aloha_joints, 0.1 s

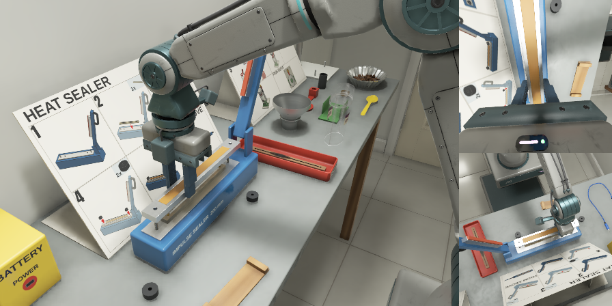R joints -5 21 -1 98 1 62 94, 554 37 120, -1 0 -100, -100 1 1, 31. Torso joints 404. Camera 204 443 544, 43 -71 -55, -85 -52 0
[-0.093, 0.363, -0.024, 1.702, 0.012, 1.082, 1.644, 0.28, 0.404]

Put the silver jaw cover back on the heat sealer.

[-0.091, 0.387, -0.026, 1.695, 0.010, 1.059, 1.642, 0.13, 0.404]
